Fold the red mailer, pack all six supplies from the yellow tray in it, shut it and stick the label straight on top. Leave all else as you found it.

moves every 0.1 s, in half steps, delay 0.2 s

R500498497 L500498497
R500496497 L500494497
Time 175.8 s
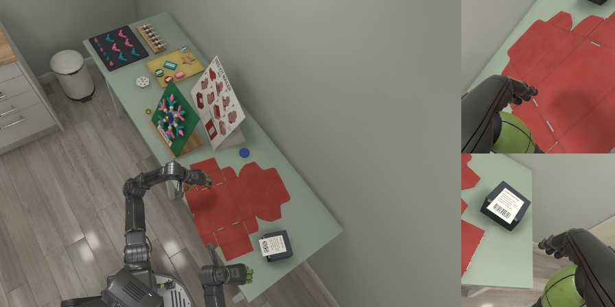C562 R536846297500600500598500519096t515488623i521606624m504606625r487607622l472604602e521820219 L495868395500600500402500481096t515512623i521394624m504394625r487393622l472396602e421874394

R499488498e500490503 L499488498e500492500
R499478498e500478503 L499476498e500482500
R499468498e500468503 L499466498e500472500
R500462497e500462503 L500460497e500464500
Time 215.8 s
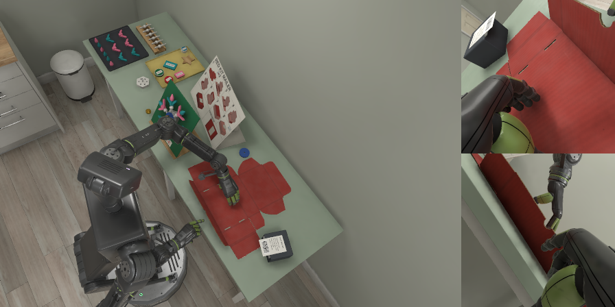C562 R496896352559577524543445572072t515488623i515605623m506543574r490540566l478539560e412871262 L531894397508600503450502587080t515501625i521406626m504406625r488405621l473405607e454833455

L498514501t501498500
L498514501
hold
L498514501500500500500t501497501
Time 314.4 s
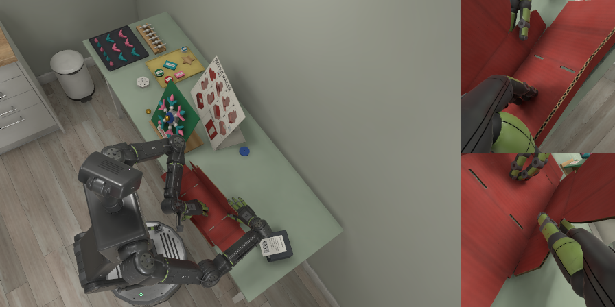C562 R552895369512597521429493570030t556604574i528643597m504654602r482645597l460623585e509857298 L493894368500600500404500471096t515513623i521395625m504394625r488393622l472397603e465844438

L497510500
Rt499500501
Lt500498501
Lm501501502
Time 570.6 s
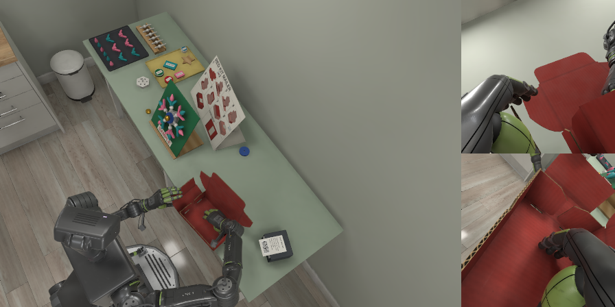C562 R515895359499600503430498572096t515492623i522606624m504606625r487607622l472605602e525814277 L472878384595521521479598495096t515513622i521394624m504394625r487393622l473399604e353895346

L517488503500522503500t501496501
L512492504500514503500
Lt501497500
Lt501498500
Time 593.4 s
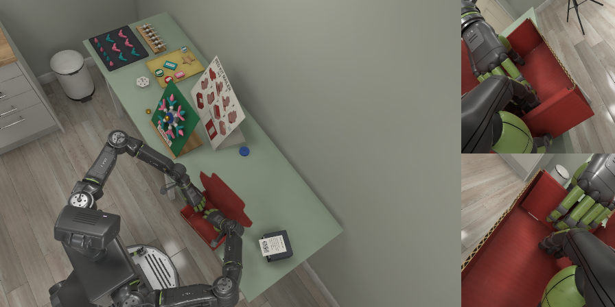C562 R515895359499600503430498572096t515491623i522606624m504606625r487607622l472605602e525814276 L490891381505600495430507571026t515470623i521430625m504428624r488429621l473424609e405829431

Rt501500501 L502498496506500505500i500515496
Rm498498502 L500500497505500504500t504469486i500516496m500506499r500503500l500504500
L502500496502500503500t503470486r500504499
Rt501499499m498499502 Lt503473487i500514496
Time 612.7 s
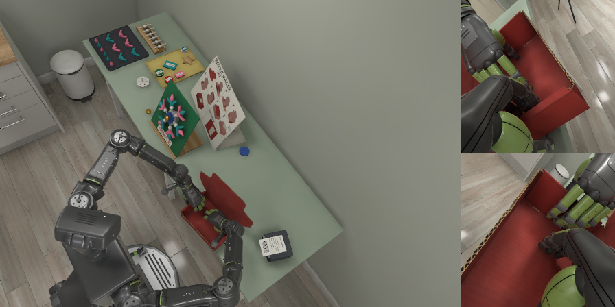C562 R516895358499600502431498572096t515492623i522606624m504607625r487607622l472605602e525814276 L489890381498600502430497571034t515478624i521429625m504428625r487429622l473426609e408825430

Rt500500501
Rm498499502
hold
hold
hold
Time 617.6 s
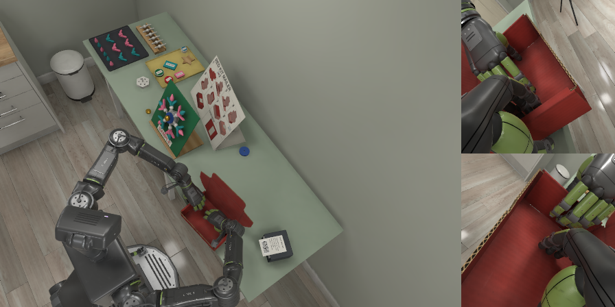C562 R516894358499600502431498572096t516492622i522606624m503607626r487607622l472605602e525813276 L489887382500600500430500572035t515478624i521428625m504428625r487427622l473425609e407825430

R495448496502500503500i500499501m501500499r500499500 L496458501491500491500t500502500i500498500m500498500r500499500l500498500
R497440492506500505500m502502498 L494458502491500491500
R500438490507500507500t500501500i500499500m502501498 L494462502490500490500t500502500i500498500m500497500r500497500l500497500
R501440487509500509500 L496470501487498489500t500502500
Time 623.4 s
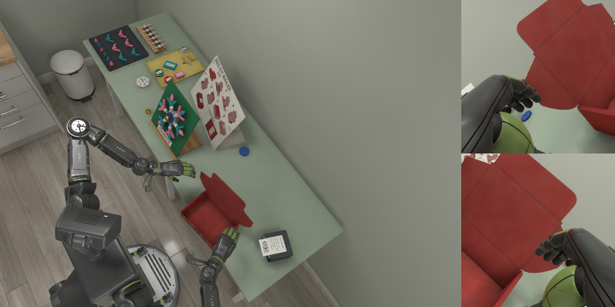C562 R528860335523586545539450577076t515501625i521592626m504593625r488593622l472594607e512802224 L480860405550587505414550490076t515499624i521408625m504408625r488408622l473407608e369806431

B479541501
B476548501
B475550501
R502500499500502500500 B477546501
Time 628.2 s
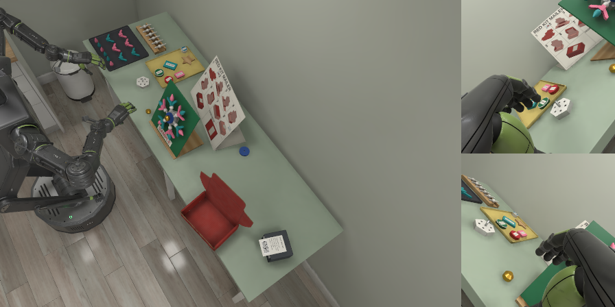C562 R399860489523586545540450577076t515501625i521592626m504593625r488593622l472594607e383802378 L350860559549587506414550489076t515499624i521408625m504408625r488408622l473407608e239806585

B505503500
B515508500
B526514501
B537519501
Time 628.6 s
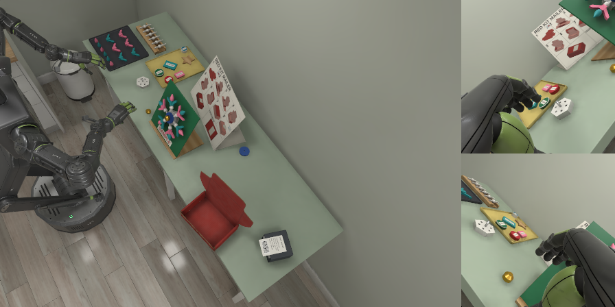C562 R399860490523586545539449577076t515501625i521592626m504593625r488593622l472594607e384802379 L351860560550587506414550489076t515499624i521408625m504408625r488408622l473407608e240806585

B545524501
B552528501
B555529501
B556530501
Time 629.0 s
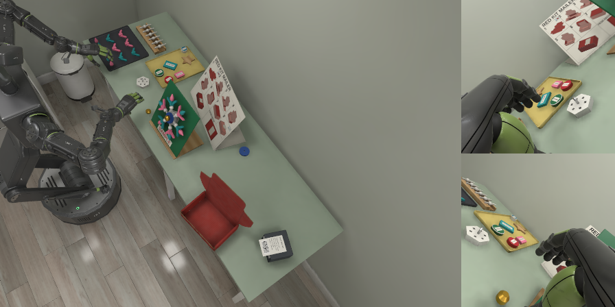C562 R408860508523586545539450577076t515501625i521592626m504593625r488593622l472594607e392801395 L359860578550587506414550489076t515499624i521408625m504408625r488408622l473407608e247806600

B554529501
B550527501
B543523501
B535519501
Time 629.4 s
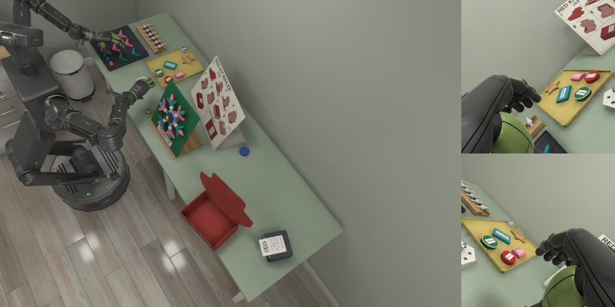C562 R420860533522587545539450577076t515501625i521592626m504593625r488593622l472594607e404802419 L371860603549587506414550489076t515499624i521408625m504408625r488408622l473407608e259806624

B526514501
B515508501
hold
hold
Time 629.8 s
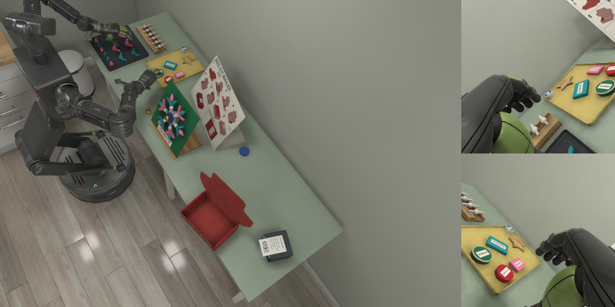C562 R426860548522587545539450577076t515501625i521592626m504593625r488593622l472594607e412802435 L378861617549587506414550488076t515499624i521408625m504408625r488408622l473407608e266806640

hold
hold
hold
hold
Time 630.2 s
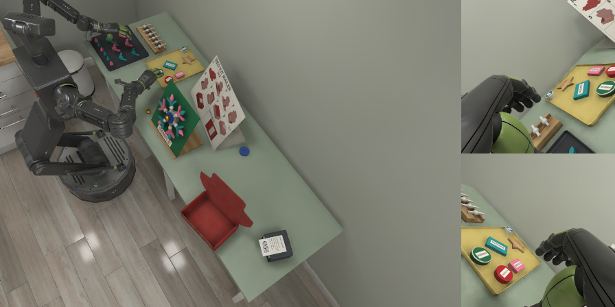C562 R426860547522586545539450577076t515501625i521592626m504593625r488593622l472594607e412802436 L377860616550587506414550489076t515499624i521408625m504408625r488408622l473407608e266806641

hold
hold
hold
hold
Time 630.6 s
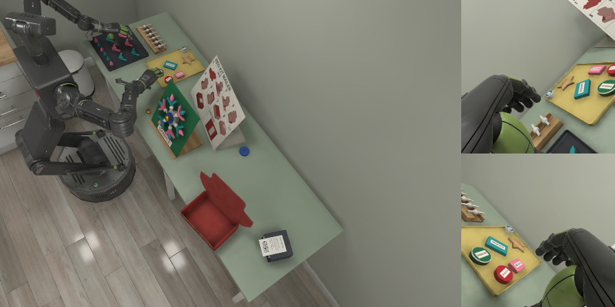C562 R427860548522587545539450577076t515501625i521592626m504593625r488593622l472594607e413802437 L378860617549587506414550488076t515499624i521408625m504408625r488408622l473407608e267806641

Li500499500
Lt500503500i500496501m500498500r500505499l500499500
Lt500508500i501494501m501494500r500525493l502515503
Lt500511499i502489499m502489500r501546472l505544493
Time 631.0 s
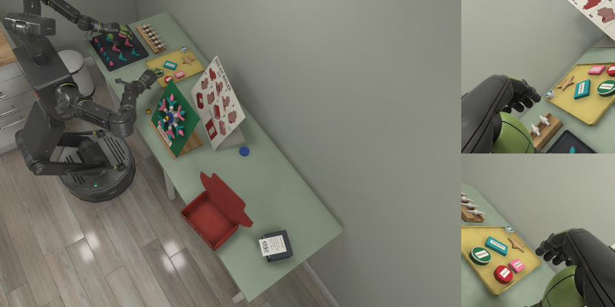C562 R427860548522587545539450577076t515501625i521592626m504593625r488593622l472594607e413802437 L378860617549587506414550488076t515499624i521407625m504408625r488408622l473407608e267806641

Lt500510499i502492499m502489500r502544451l507553467
Li501494499m501492500r502524458l504533453
Lr501504477l501508462
Lr501500495
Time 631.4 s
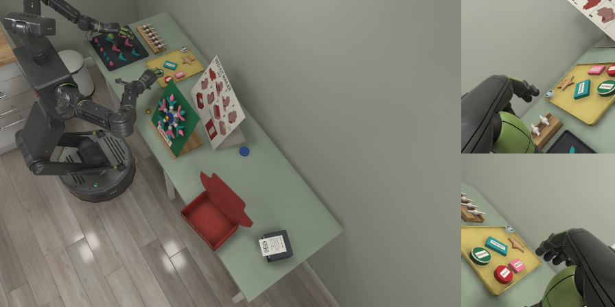C562 R426860548522587545539450577076t515501625i521592626m504593625r488593622l472594607e413802437 L378860617549587506414550488096t515511623i523395625m506396626r489459582l479460588e267806641

Lr500500498
Lr500500498l500500498
Rt500497500i501504500m500502500r500494500l501499500 Lr500499497
Rt500492500i502508500m501506501r500472493l502483503 Lr500500498
Rt500489499i502511499m502511500r501452471l506456493 Lr500500498
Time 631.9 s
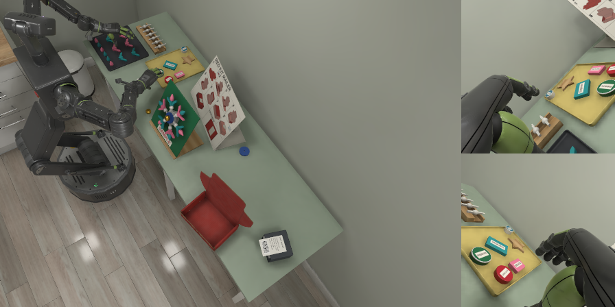C562 R427860548522587545539450577076t515501625i521593626m504593625r488593622l472594607e413802437 L378860617549587506414550488096t515512623i523396625m506394626r490460569l479461560e267806641

Rt500490498i502506499m502511499r502458453l507447468
Ri501505499m502507499r502478455l504466452
Rr501495475l501491462
Rl500501485
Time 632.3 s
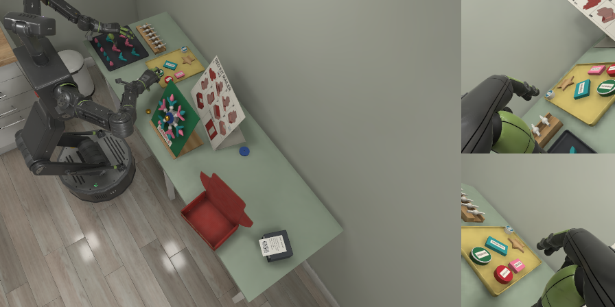C562 R427860548522587545539450577096t515489623i523603625m506604625r489541583l479540588e413802437 L378860617549587506414550488096t515512623i523396625m506394626r490459566l478461560e267806641

Rm500501500r500500498
Rr500500499l500500498
Rl501500498
hold
Rl500501499
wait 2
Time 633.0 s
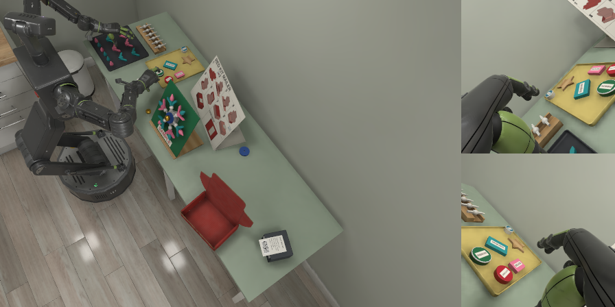C562 R427860548522587545539450577096t515488623i524606624m507606625r490540567l479539560e413802437 L378860617549587506414550488096t515512623i523396625m506394626r490459566l478461560e267806641

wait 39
R500498500t500502501i500498501m500498501 L499498498t500499501i500499500m500501500
R507500510497504502500t500501500i500499500m500499500 L503500500501506504500
R515500521492508506500t500503501i500497501m500496500e517484537 L508500504501512509500t500499501i501500500m500502500e512484499
R527502537487514509500e523480560 L516500508502518513500e520470498
R534506547485518510500t500504501i500496501m500495500e524476576 L520502508502524516500t500501500i500502501m500499500e533452491
R532508546484518509500t500508502i500496501m500499501r500501499e522480575 L520500508502522516500t500494502i500504501m500503500r500500499l500500499e540442487
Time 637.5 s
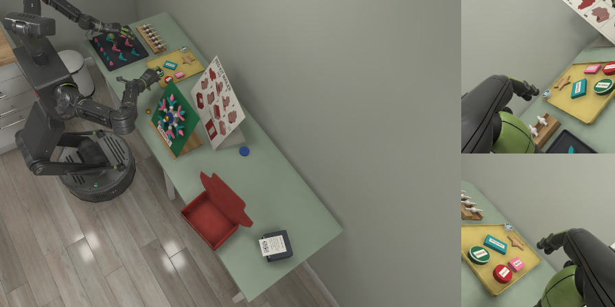C562 R428860550522588542542453578096t515489623i524604625m507604625r490540567l478539560e414800441 L379861617547588504412547492096t515511623i523395625m506395626r490459566l478461560e268805641

R525506539486516508500t500503500i500498500m500498500e518486566 L515498507502518516500t500498501i500501501m500502500r500501500l501500500e540446487
R519504531489512508500t500507501i500498500m500496500l500500499e514492554 L512496504501516512500e532462490
R510502517t500498500i500501500m500501500l501500500 L508496501501510504500i500497499e516492498
R502498506i500501500m500501500 Le499516506
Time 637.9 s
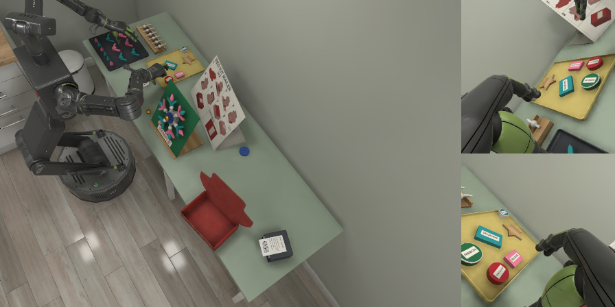C562 R435863560519594529555465576090t515496625i524600626m507601626r490540566l478539560e419795456 L383862619536593499407536507094t515508624i524400626m506397626r490460566l479461559e276794639

Rm500501500 Le490530510
Le486538512
R499498498500502500500 Le488542514
Le489542513
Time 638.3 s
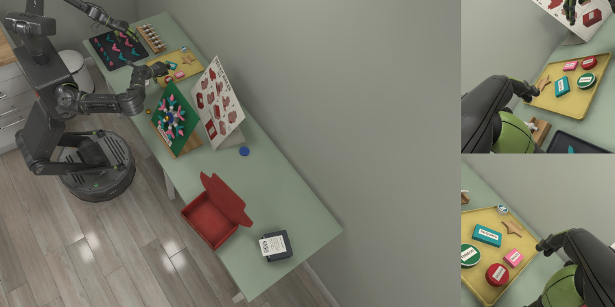C562 R437863562518595526557468576091t515494625i524600626m507600625r490541566l479539560e420795460 L384861620534594498407534512096t515509624i524397625m506397626r490460566l479461560e276795640

Le490542510
Le491544509
Le493544507
Le492542506
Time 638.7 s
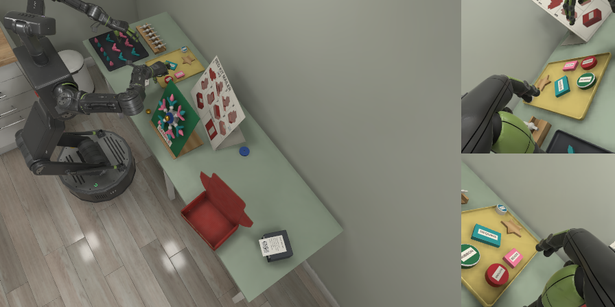C562 R437863562518595526558469575091t515494625i524600626m507600625r490541566l479539560e420795460 L384861620534594498407534512096t515509624i524397625m506397626r490460566l479461560e274804642

Le493540505
Le495538503
Le500536503
R505500504498502501500t500501500i500499500 L502498499500502503500t500498501i500501501r500499500e502532503
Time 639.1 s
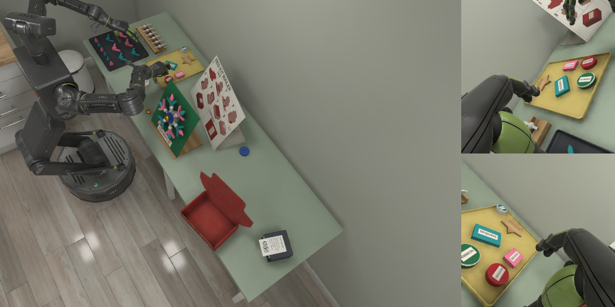C562 R437863562518595526558469575091t515494625i524600626m507600625r490541566l479539560e420795460 L384861620534594498407534511096t515509624i524397625m506397626r490460566l479461560e272814643

R520506525492508506500t500511502i500495501m500494500r500500499l500500499e510502542 L512498504503512510500t500493502i500503501m500503500r500499498l500500499e524516503
R530514545487514509500t500503500i500496500m500495500r500500501l499500500e516512567 L521502505502522516500t500498500i500502500m500500499r500499500l499500500
R533516553485516510500t500501499l500500501e515520573 L526502506503526518500t500491502i500503501m500504500r500500499l500500499
R529520548487516509500i500499499m500498500r500500501l500500501e510520569 L523504505503528518500t500500499i500500499r500500501l500500501
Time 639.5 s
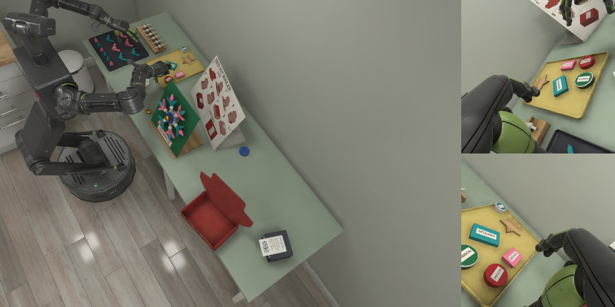C562 R439864564517596523561472574087t515497625i524598626m507599625r490541565l479539559e421795464 L384862620530595497406530515093t515506625i524399626m506398626r490460566l479461559e274820644

R526522540491514509500i500501500m500499500e504514564 L523500501504528517500
R527524537493512507500t500508501i500497500m500494500r500500499l500500499e500510562 L520500498506528513500t500503499m501503500
R527528535493510507500t500502500i500499500m500499500e500514562 L521504495507530510500t500501499i500497498
R527526537495510506500t501512501i500494501m500495500r500500498l501500498e498516560 L521506495507530510500t500498500i500496498m500503500
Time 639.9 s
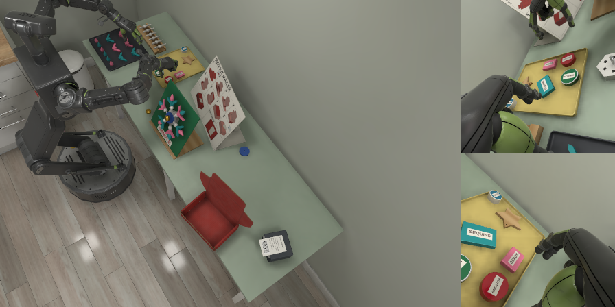C562 R445869575511599512571484569082t515498624i524595626m506594625r490540566l478539560e423798479 L390863621516598494408518535085t515502625i523404627m506401626r490460566l479461560e285819645

R528526536495510506500t500498500i500500499m500499500r500500501l501500500e496520560 L523506494507530510500
R527526535493510507500t500507500i500496500m500494499r500500499l500500499 L523506494506530508500t500494501m500504500r500500499l500500499
R526524533493512507500t500497499i500499499m500500499r500500501l500500501 L521506495506530508500t500500499i501492498m500501500r500501500
R522524531495510506500t500504500m500496500r500500499l501500500 L518506494507528510500t500498500i501503498m500502500
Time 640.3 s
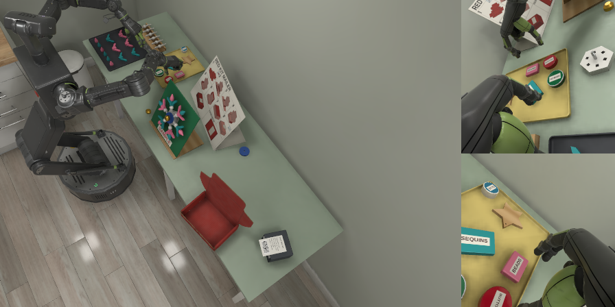C562 R451875583506600505576492564070t515506625i523591626m506590626r490540565l479539559e422802492 L394864621508600496417509555082t515502625i523405627m506404626r490459566l479461560e297819643

R517522524496508505500t500496499m500502500r500500501l500500501 L515504494506522508500t500491501i500499500m500505500r500500499l501500499
R513514515498506504500t500498499i500499500 L511500495503514505500t500499500i500496499m500501500r500500499l501500500
R505506507m500502500 L505498497501506502500i500500499r500499500
R500500500 L499498498t500504499i500506499r500500501l500500501
